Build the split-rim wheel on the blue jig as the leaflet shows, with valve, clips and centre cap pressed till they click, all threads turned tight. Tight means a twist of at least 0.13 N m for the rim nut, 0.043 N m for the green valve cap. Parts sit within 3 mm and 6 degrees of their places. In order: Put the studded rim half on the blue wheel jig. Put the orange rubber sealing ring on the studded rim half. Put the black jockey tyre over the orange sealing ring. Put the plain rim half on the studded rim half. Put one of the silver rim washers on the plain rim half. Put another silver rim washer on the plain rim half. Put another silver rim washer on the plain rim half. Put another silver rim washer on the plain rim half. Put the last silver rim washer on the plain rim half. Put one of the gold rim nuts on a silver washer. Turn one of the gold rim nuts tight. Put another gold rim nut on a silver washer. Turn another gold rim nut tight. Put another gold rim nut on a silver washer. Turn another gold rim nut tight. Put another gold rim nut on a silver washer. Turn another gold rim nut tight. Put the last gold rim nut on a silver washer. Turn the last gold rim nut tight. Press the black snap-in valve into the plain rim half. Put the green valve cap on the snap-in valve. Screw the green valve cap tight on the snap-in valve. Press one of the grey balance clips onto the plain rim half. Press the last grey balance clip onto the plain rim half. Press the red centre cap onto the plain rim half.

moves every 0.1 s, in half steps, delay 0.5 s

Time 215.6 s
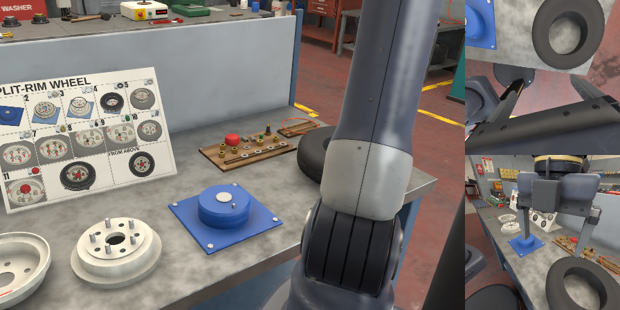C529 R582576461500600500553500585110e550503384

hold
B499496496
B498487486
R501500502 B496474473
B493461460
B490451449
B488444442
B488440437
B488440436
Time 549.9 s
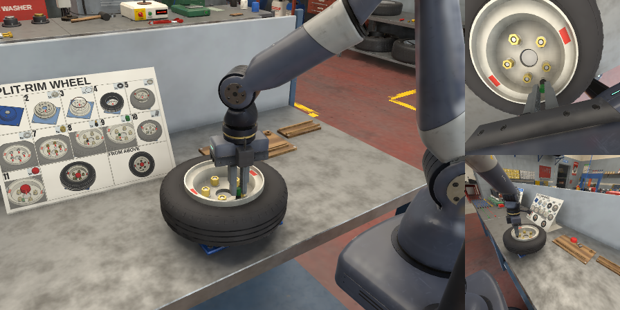C529 R502620429500600500599500510012e563506411

R502502496500612500500
R502502496500612500500
R503502498500604500514
R502500499498566501506
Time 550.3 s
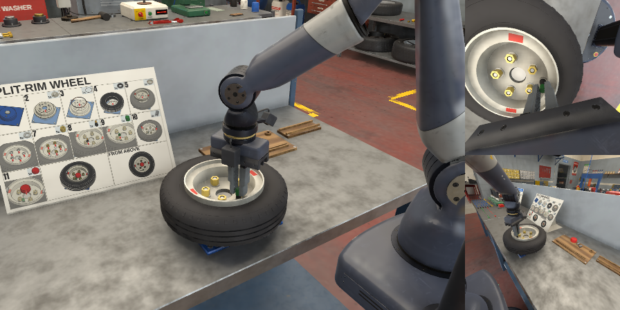C529 R503620429501600500581499442011e563506411

R502500499498524501500
hold
R503498500500492500500
R501498502500452500500
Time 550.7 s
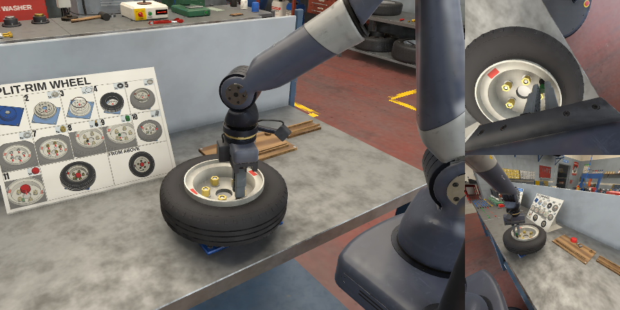C529 R503620429500600500511500401012e564506411

R500498500500412500500
R500498500500392500500
R501498502500388500500
R501498502500388500500
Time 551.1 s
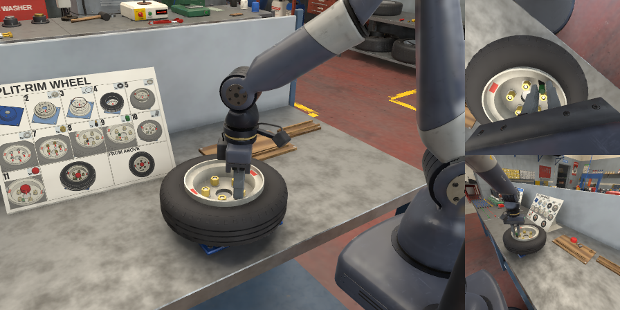C529 R503621428500600499492499400017e564506411

R501498502500388500500
R503498500498388501500
R503498500498388501500
R503498500500388500500
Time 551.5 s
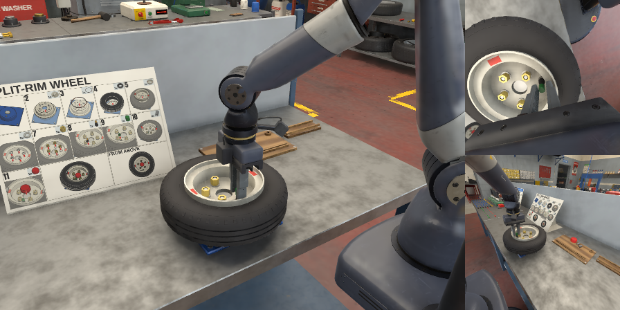C529 R503620428500600500554500416017e563506411

R501498502500388500500
R501498502500388500500
R503498500500388500500
R503498500500388500500
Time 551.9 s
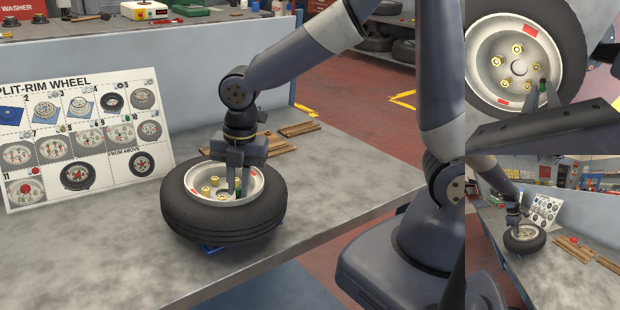C529 R502620429500600499600500495017e564506411

R503500500500388500500
R503498500500390500500
R503496500500390500500
R503496500498388501500
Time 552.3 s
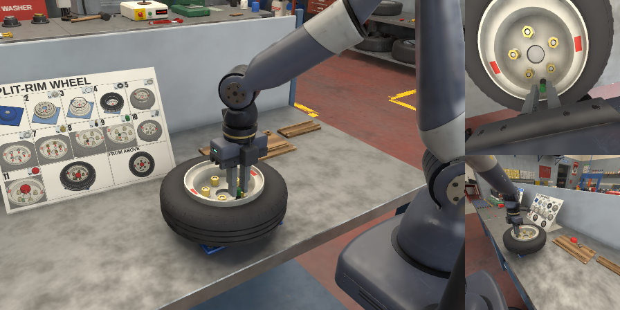C529 R502620428501600500570500571017e564506411

R503498500500388500500
R503500500500388500500
R503500500500390500500
R501500502500388500500
